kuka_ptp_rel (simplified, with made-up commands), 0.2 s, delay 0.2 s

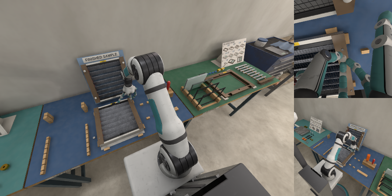R joints -4 41 92 0 47 159, 646 37 111, 0 0 -100, -91 -42 0, 14, tips 0 -15 146, 105 -34 136, 9 12 146, -8 12 147, -105 -35 136. Torso joints 753. Base. Camera 14 156 845, 59 -26 -77, -40 -92 0

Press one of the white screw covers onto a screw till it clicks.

PTP_REL {A1 0.05, A2 1.03, A3 -0.38, A4 0.00, A5 -0.65, A6 -0.05}
GRIP(10.1)
